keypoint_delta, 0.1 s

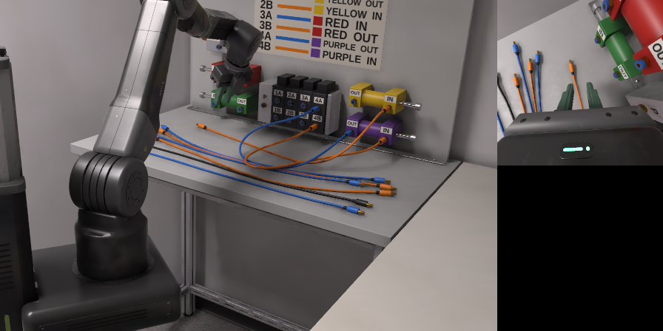R -61 458 1736, -29 87 40, 81 0 58, 24. Base. Camera 565, 1 36 93, 100 -4 0

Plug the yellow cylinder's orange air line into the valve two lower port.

R467516527492499489486499497 B500500500
